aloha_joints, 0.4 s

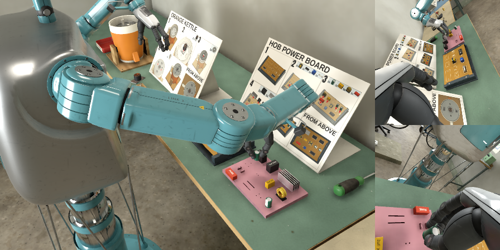R joints 71 32 -73 52 103 -100 -120, 483 -260 93, 0 -1 -100, -75 66 0, 9, tips 15 34 124, 24 57 126, 6 59 125. L joints 35 52 -6 116 88 -96 -28, 413 285 263, 0 0 -100, -42 91 0, 96, tips 15 12 123, 21 -106 124, 4 -106 125. Torso joints 346. Base. Camera -37 -891 808, 35 72 -60, 87 -48 -8
[0.612, 0.906, -0.100, 2.017, 1.533, -1.669, -0.480, 1.00, 0.015, 0.012, 0.123, 0.021, -0.106, 0.124, 0.004, -0.106, 0.125, 1.243, 0.559, -1.266, 0.911, 1.797, -1.743, -2.091, 0.09, 0.015, 0.034, 0.124, 0.024, 0.057, 0.126, 0.006, 0.059, 0.125, 0.346, 0.000, 0.000, 0.000]

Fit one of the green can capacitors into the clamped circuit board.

[0.611, 0.905, -0.100, 2.016, 1.533, -1.669, -0.481, 1.00, 0.015, 0.012, 0.123, 0.021, -0.106, 0.124, 0.004, -0.106, 0.125, 1.130, 0.712, -1.171, 1.220, 1.838, -1.421, -1.554, 0.00, 0.017, 0.050, 0.118, 0.022, 0.048, 0.122, 0.006, 0.051, 0.121, 0.347, 0.000, 0.000, 0.000]
